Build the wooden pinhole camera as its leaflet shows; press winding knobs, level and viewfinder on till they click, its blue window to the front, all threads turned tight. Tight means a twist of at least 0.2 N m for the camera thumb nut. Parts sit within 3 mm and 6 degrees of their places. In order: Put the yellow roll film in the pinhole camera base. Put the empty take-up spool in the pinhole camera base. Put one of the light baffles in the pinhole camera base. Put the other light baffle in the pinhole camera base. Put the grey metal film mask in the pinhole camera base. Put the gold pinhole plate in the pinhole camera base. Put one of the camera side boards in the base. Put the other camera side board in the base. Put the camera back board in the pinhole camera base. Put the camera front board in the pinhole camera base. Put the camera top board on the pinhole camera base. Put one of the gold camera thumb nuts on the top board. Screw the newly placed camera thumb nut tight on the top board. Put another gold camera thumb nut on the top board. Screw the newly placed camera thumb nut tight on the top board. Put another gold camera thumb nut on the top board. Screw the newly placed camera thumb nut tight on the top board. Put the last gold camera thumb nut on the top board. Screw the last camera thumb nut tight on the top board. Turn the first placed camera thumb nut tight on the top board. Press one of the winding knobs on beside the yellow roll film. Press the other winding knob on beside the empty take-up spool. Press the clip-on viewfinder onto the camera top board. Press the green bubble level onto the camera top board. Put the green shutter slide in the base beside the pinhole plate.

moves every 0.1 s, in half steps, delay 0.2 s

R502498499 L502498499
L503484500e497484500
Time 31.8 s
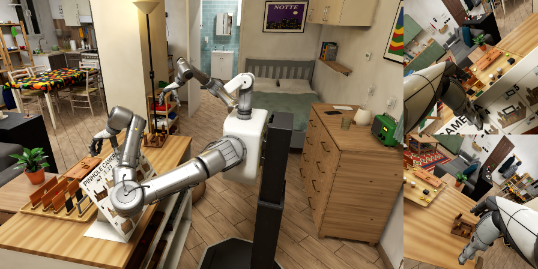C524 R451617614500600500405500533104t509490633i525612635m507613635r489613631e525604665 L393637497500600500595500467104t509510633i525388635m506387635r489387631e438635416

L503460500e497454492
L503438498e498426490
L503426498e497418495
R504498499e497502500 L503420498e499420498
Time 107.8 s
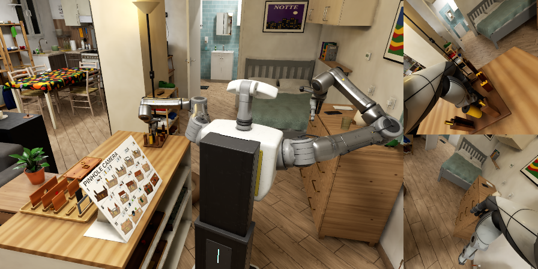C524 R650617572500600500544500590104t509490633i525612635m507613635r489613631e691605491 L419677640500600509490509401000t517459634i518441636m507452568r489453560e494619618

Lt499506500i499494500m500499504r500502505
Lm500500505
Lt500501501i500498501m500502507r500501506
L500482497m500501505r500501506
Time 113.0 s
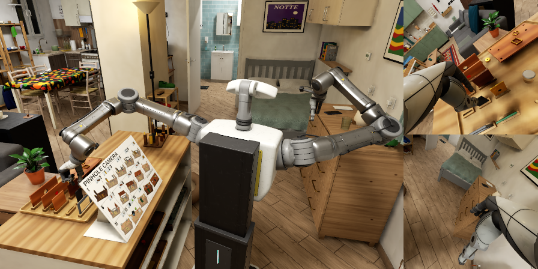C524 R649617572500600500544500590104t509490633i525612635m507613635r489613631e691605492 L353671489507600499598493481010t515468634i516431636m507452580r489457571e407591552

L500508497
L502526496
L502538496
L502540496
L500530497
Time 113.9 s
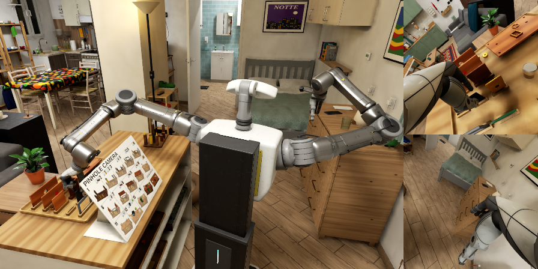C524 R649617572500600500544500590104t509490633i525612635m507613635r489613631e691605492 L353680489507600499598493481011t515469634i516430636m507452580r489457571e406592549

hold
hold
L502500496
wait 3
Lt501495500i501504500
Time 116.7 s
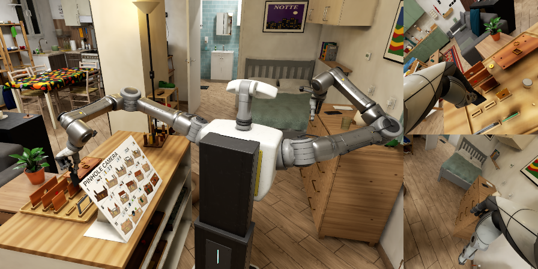C524 R650617572500600500544500590104t509490633i525612635m507613635r489613631e691605492 L354653489507600498598493481000t517457634i518444635m507452569r489455561e408590556

Lt503469485
Lt503469485
Lt503469485
L509498513501504502500t503469485
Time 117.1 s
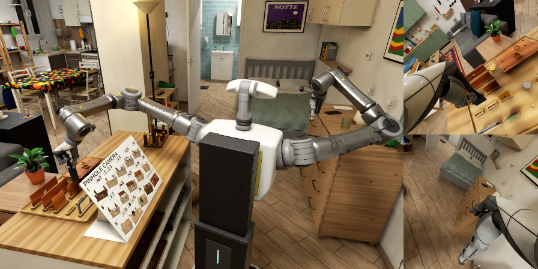C524 R649617572500600500544500590104t509490633i525612635m507613635r489613631e691605492 L353649489507600498598493481000t517457634i518444635m507451568r489453560e408590556

L521498541502512503500t503469485
L532498570502520503500t503469485
L540498592503524505500t503469485e531522576
L545498603506526505500t503469485e537524581
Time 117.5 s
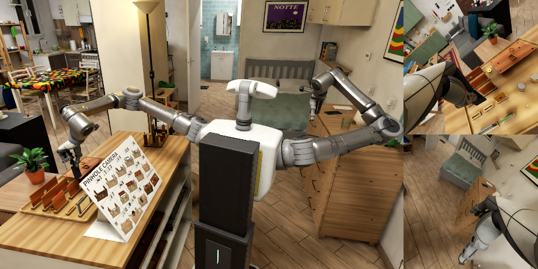C524 R649617571500600500544500590104t509490633i525612635m507613635r489613631e691605491 L356648494505600499597495476000t517457634i518444635m507451568r489453560e410591559

L547500606506526505500t503469485
L546500607506528505500t503469485
L546498607506528505500t503469485
L547498606506528505500t503469485
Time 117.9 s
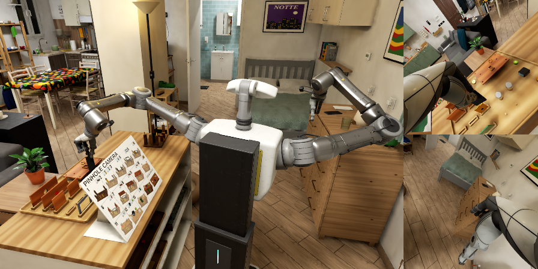C524 R649617572500600500544500590104t509490633i525612635m507613635r489613631e691605492 L365648516501600501591500459000t517457634i518444635m507451568r489453560e417595575

L547500606506528505500t503469485
L547500606506528505500t503469485
L546498607508528504500t503469485e574492561
L547498606508528504500t503469485e579480554
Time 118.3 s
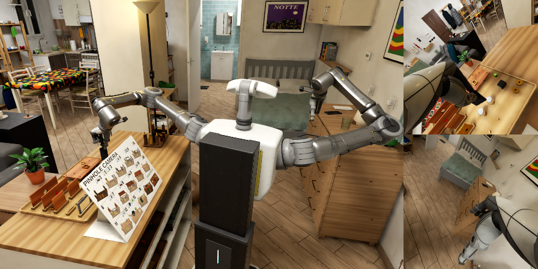C524 R650617572500600500544500590104t509490633i525612635m507613635r489613631e691604491 L374648538496600504581505442000t517457634i518444635m507451568r489453560e429598590

L547498606506528505500t503469485e589458547
L547498606506528505500t503469485e590468545
L546496607506528505500t503469485e589484543
L544498606506528505500t503469485
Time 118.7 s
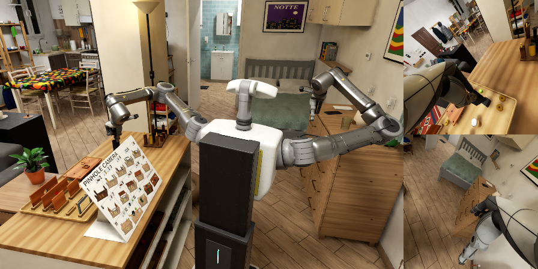C524 R649617572500600500544500590104t509490633i525612635m507613635r489613631e691605491 L383649561493599508568511428000t517457634i518444635m507451568r489453560e445595601

L544500606505528507500t503469485
L546498604505528507500t503469485
L546498604506528505500t503469485
L546498604506528505500t503469485
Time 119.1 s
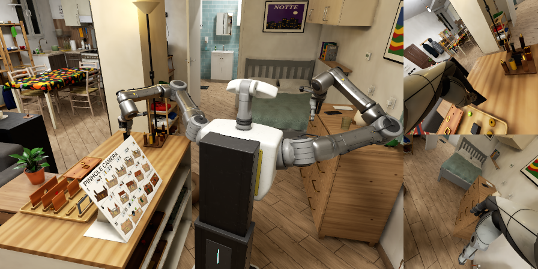C524 R650617572500600500544500590104t509490633i525612635m507613635r489613631e691604491 L392649583490599513552516416000t517457634i518444635m507451568r489453560e463594609

L544498606506526505500t503469485
L544498606506526505500t503469485e580502513
L544498606507528507500t503469485e575502509
L544498606506528508500t503469485e569504505
